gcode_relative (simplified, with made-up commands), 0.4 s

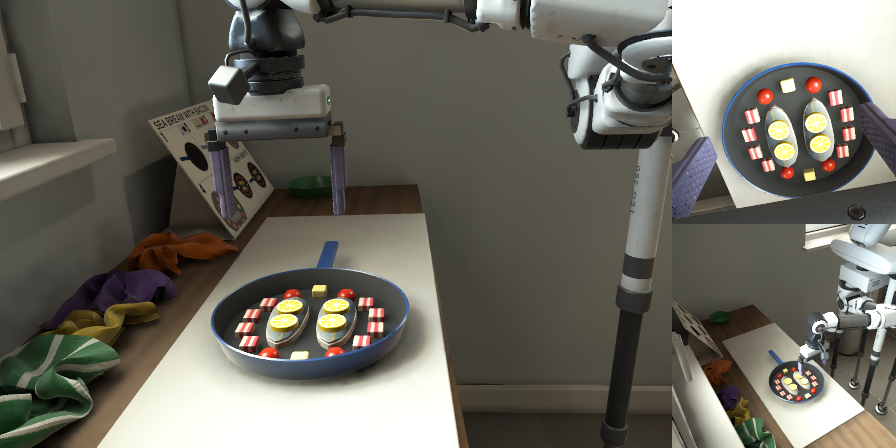R 666 257 232, 0 -1 -100, 100 1 0, 110. Base. Camera 538 806 391, 12 -94 -31, -99 -11 -6

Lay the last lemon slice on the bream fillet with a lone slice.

G91 G1 X1.3 Y3.7 Z2.6
